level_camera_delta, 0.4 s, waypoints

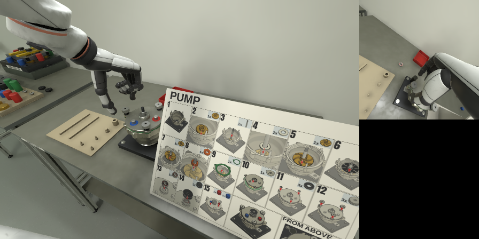R -202 291 465, 0 100 0, 48 0 88, 45, tips 21 20 177, 21 110 178, 9 61 105, -14 57 94, -30 56 85. Camera 1321, -3 63 78, 100 5 0

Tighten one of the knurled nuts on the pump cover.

R499520499500500500479t500516500i500486500m500500500r500500500l500500500
